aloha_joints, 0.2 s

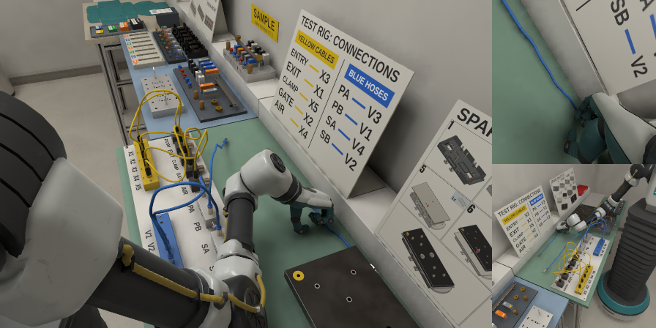R joints 4 27 80 -16 -82 58, 360 -537 848, -30 -17 -94, 45 -89 2, 9, tips 17 30 106, 18 64 107, 6 43 74, -10 40 66, -22 39 60. Torso joints 446. Base. Camera -151 -354 1480, 77 -4 -64, -5 -100 0
[0.070, 0.468, 1.401, -0.280, -1.426, 1.005, 0.09, 0.017, 0.030, 0.106, 0.018, 0.064, 0.107, 0.006, 0.043, 0.074, -0.010, 0.040, 0.066, -0.022, 0.039, 0.060, 0.446, 0.000, 0.000, 0.000]

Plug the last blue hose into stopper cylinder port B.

[0.069, 0.471, 1.417, -0.281, -1.440, 0.990, 0.10, 0.017, 0.030, 0.107, 0.018, 0.064, 0.107, 0.006, 0.044, 0.074, -0.010, 0.040, 0.065, -0.022, 0.039, 0.060, 0.446, 0.000, 0.000, 0.000]
